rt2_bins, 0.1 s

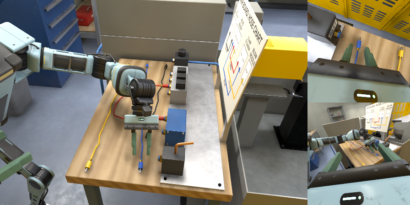R 471 -105 259, 22 97 -7, 97 -22 6, 110. L 662 162 48, 27 -60 -75, -91 -41 0, 35. Base. Camera 920 -319 700, -32 71 -63, 91 41 1

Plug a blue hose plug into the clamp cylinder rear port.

0 128 128 128 128 128 128 0 130 123 121 128 128 128 174 128 128 128
